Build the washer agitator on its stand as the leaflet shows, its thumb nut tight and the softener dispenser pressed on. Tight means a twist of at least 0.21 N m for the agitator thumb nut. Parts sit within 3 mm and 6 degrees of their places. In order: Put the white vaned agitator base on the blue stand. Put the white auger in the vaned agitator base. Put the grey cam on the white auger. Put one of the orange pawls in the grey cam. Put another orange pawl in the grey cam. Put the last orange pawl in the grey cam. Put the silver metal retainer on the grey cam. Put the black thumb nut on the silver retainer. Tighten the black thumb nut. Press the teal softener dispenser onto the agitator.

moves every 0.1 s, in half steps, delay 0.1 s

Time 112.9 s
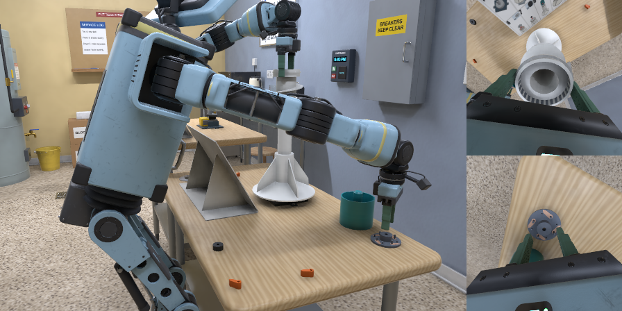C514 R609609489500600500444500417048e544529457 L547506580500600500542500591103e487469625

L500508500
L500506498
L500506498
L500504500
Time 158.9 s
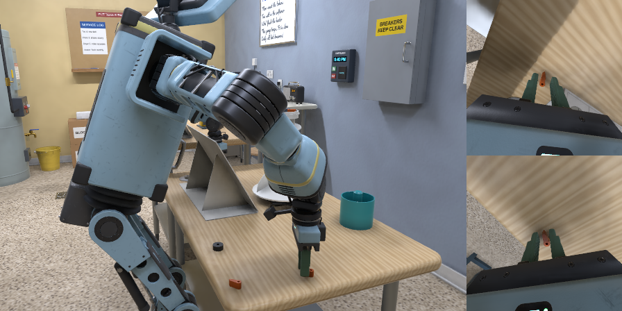C514 R541619445500600500503500600022e506514398 L478615657500600500570500428025e417515671

hold
hold
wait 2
R500492500
R500484500500498500500
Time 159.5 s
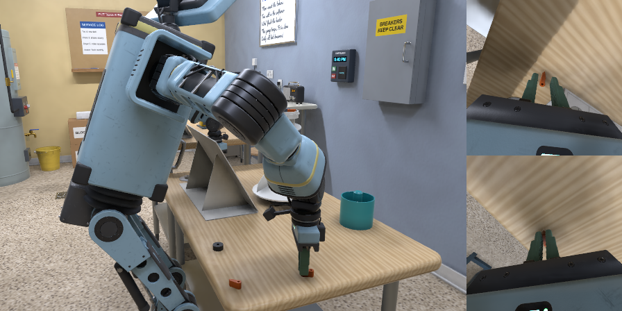C514 R541619445500600500503500600008e506514398 L478615657500600500570500428025e417515671

R500470500500496500500
R500456502500494502500
R500438500500494502500
R500424502500492500500
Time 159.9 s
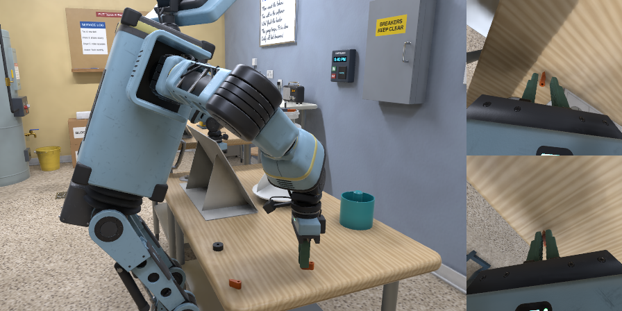C514 R541613445500600500500500600008e503512396 L478615657500600500570500428025e417515671

R501416504500490500500
R504410509500488500500
R503408516498486502500
R501408524498486502500
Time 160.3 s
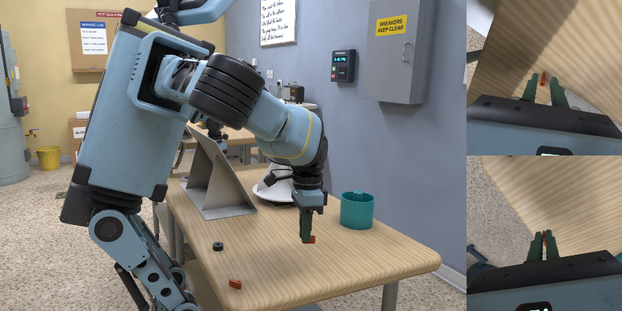C514 R541595446501600500493500600008e496507393 L478615657500600500570500428025e417515671

R502410536500480500500
R502414545500474500500
R502422555500470502500
R504426563500468502500
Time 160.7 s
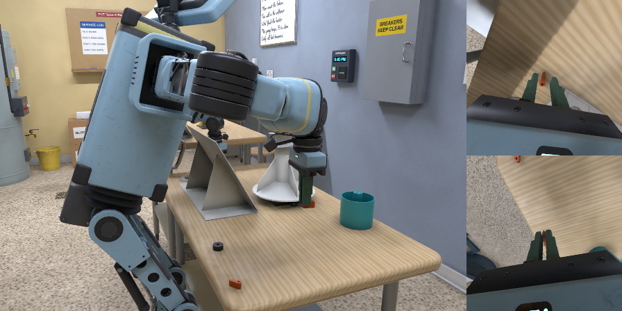C514 R542575453501600500478500598008e496506393 L478615657500600500570500428025e417515671

R505432569500468500500
R504436575500468500500
R501440578500468500500e574490547
R502442582500468500500 Le502496502
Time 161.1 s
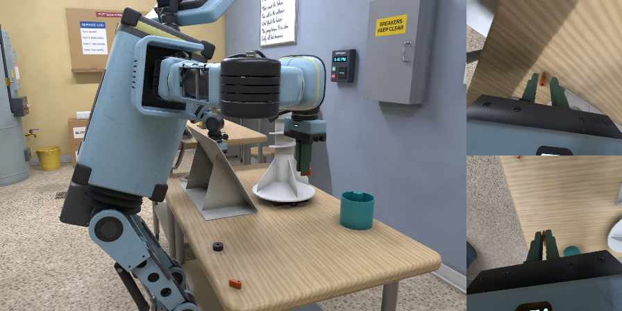C514 R542560468500600500455500590008e508506399 L478615657500600500570500428025e417515671

R504442581500470500500
R504444581500470502500
R503448579500470502500
R503446579500468500500
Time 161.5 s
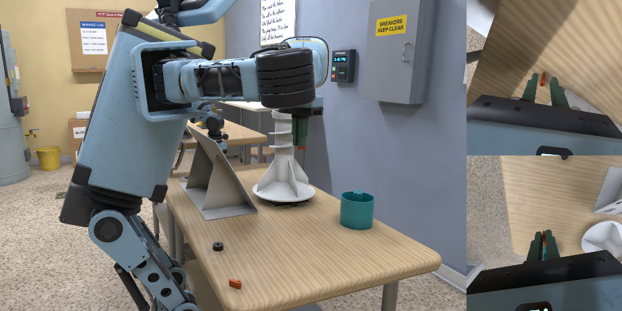C514 R543547485500600500436500577008e524502412 L478615657500600500570500428025e418514672

R503444579502468500500
R501446580502468500500
R502448582500468500500
R502452584500468500500
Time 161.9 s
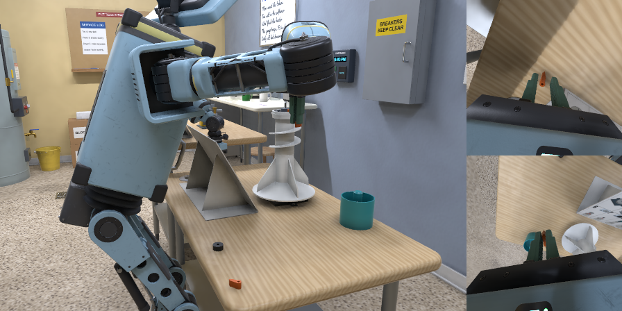C514 R544535503500600500419500559008e536497428 L478615657500600500570500428025e418514672

R501458588500468500500e532468587
R497462589500468500500e521452585
R497468589502468500500
R499478586502470500500
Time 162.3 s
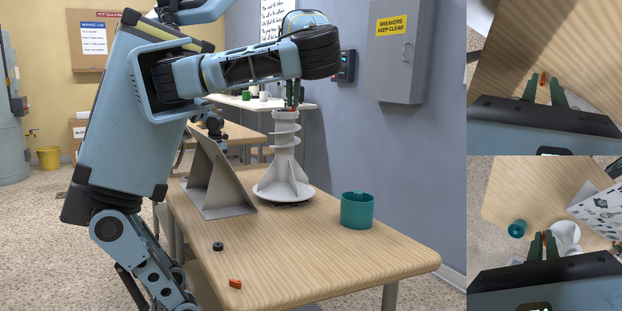C514 R544526522500600499407500538008e543489447 L479614657500600500570500428025e418514671

R498484584500472500500e510482584
R496488585500474500500
R495494581502476500500
R494496577502476500500
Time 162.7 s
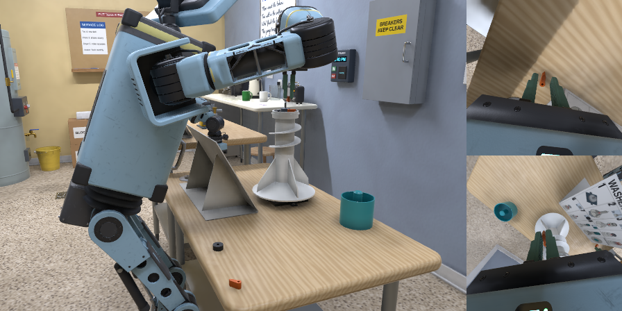C514 R543522540499600499401499517008e546485466 L478615657500600500570500428025e418515672

R497502570500478500500
R498504566500480498500
R497502562502482498500
R495500559502482500500
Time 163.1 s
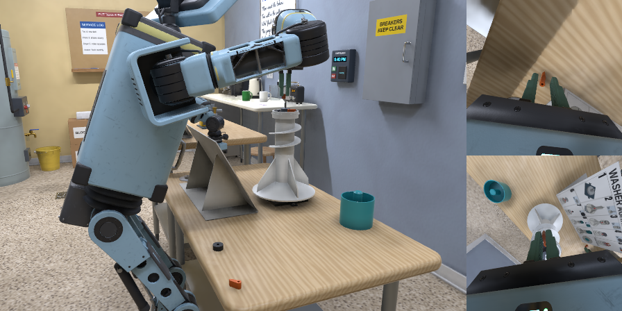C514 R542522556500600499400500500008e545484481 L478615657500600500570500428025e418514672

R496500554502482500500
R497504550500484500500
R496514540500488500500
R496522529500492500500
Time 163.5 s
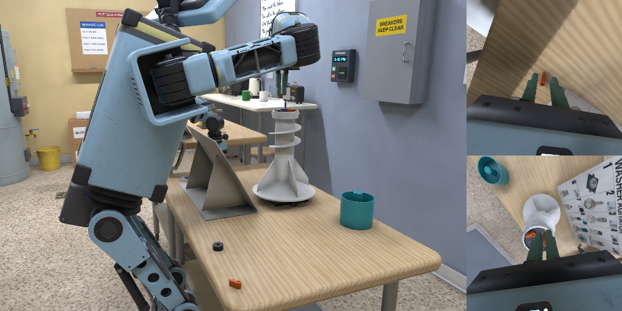C514 R541522568500600500401500487008e542484493 L478615657500600500570500428025e418514672

R498526517502496500500
R500528508502498500500
R500528502
R500524500
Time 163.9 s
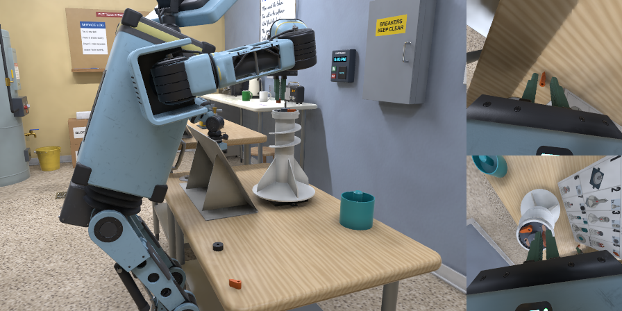C514 R541527572500600500401500483008e542487497 L478615657500600500570500428025e418514672

R500518500
R500514500
R502510500
R502508500
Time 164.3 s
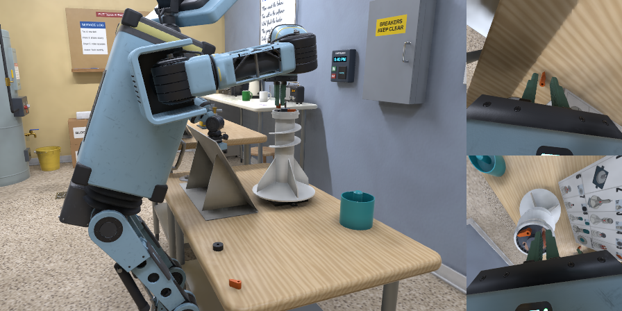C514 R541532573500600500401500483008e543489496 L478615657500600500570500428025e418514672

hold
hold
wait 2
R500500502
R502502502
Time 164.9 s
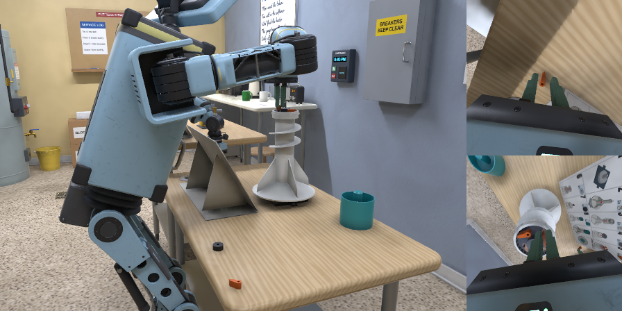C514 R541533573500600500401500483008e543490496 L478615657500600500570500428025e418514672

R502504502
R502506500
R500506500
R500506500
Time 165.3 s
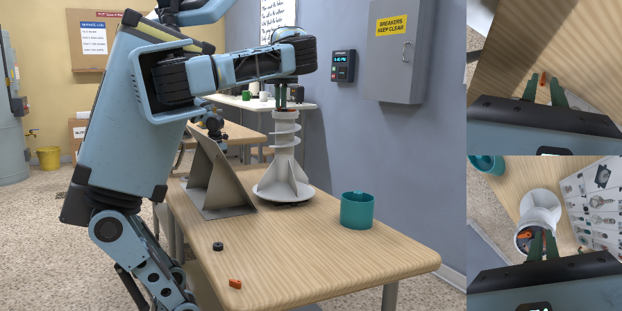C514 R541533573500600500401500483008e543490496 L478615657500600500570500428025e418514672

R500508500
hold
R500504500
hold
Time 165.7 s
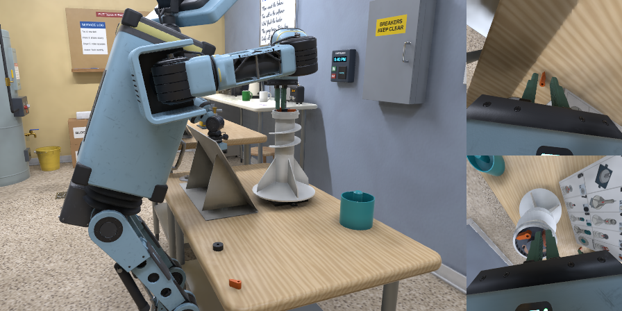C514 R541535573500600500401500483008e543491496 L478615657500600500570500428025e418514672

hold
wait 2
R500502500
R500504500
R500504500
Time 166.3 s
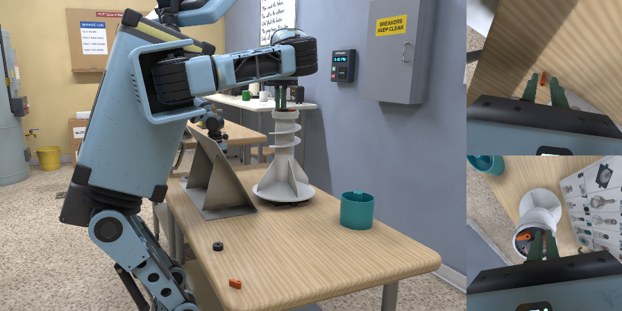C514 R541535573500600500401500483008e543491496 L478615657500600500570500428025e418514672

R500504500
R500506498
hold
R500502500
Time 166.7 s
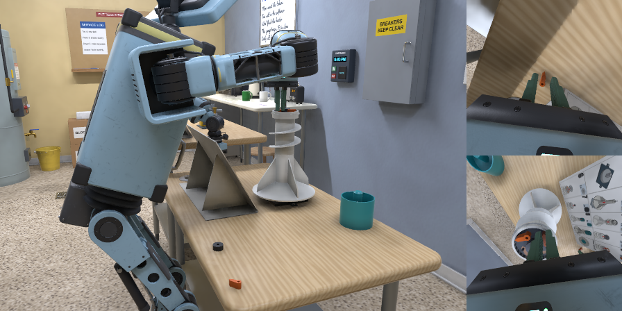C514 R541536573500600500401500483008e543492496 L478615657500600500570500428025e418514672

hold
hold
hold
R500500500500500500514
R500500500500500500506
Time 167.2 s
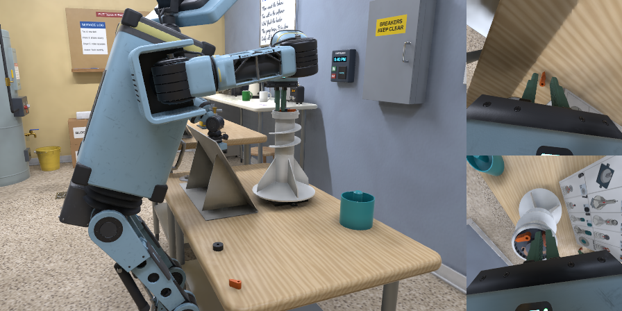C514 R541536573500600500401500483008e543492496 L478615657500600500570500428025e418514672

hold
hold
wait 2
R500492500
R500482500
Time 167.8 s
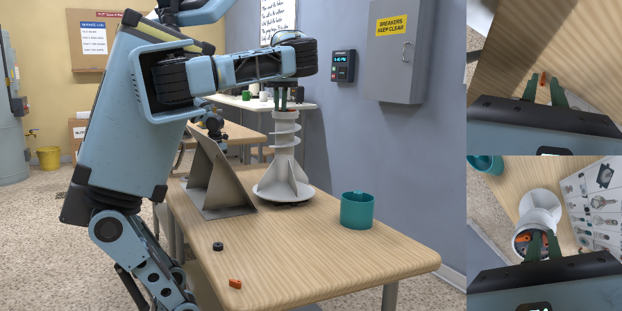C514 R541536573500600500401500483014e543492496 L478615657500600500570500428025e418514672

R500470500
R500458500500500500505
R501446494
R502442479500504500500
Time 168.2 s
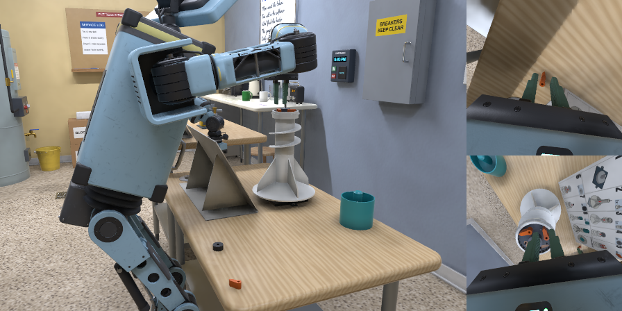C514 R541528572500600500401500483019e542489496 L478615657500600500570500428025e418514672

R503464450500518500500
R505492421500530500500e516490425
R510510406498534500500 Le500500500
R509512404500534500500
